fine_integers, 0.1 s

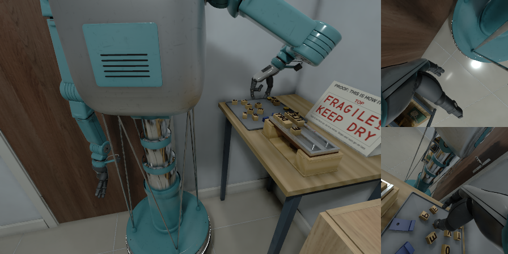R 200 -435 913, -1 -1 -100, -5 100 0, 21, tips 15 22 125, 15 72 126, 7 44 74. L -74 279 542, -82 -3 -57, -54 -29 79, 96, tips 15 12 123, 21 -106 124, 4 -106 125. Base. Camera -648 -204 1268, 85 8 -52, 8 -100 -3
19961,-43502,91306,719,-31325,81,2137,1509,2172,12455,1471,7250,12577,668,4369,7403,-7375,27853,54181,19160,-13974,-9740,9600,1517,1200,12309,2118,-10569,12423,408,-10623,12529,0,0,0

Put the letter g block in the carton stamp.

23845,-41253,90106,-101,-31436,-29,2084,1525,2135,12457,1467,7218,12577,665,4371,7415,-7366,27857,54177,19160,-13974,-9739,9600,1517,1195,12311,2120,-10564,12425,409,-10618,12530,-3,3,0
